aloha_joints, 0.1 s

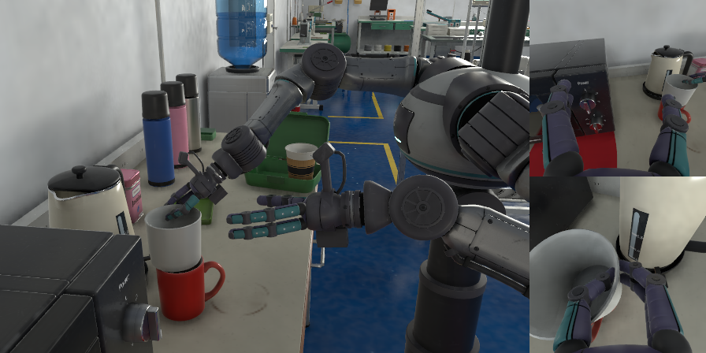R joints 100 -5 46 65 46 20 4, 500 71 159, 69 42 -59, 49 -87 -4, 0, tips 0 -5 96, 8 4 97, -8 5 97. L joints 128 126 59 140 52 28 -75, 313 331 298, 98 -12 -15, -14 -98 -14, 83, tips 0 50 96, 8 -49 97, -8 -49 97. Torso joints 429. Camera 237 783 515, 13 -92 -36, -99 -14 0
[2.239, 2.194, 1.025, 2.435, 0.916, 0.482, -1.307, 1.00, 0.000, 0.050, 0.096, 0.008, -0.049, 0.097, -0.008, -0.049, 0.097, 1.743, -0.083, 0.801, 1.142, 0.803, 0.355, 0.071, 0.00, 0.000, -0.005, 0.096, 0.008, 0.004, 0.097, -0.008, 0.005, 0.097, 0.429]

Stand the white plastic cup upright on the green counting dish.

[2.238, 2.194, 1.025, 2.435, 0.916, 0.482, -1.307, 1.00, 0.000, 0.050, 0.096, 0.008, -0.049, 0.097, -0.008, -0.049, 0.097, 1.760, -0.072, 0.825, 1.164, 0.824, 0.385, 0.102, 0.00, 0.000, 0.006, 0.090, 0.008, -0.004, 0.092, -0.008, -0.004, 0.092, 0.429]
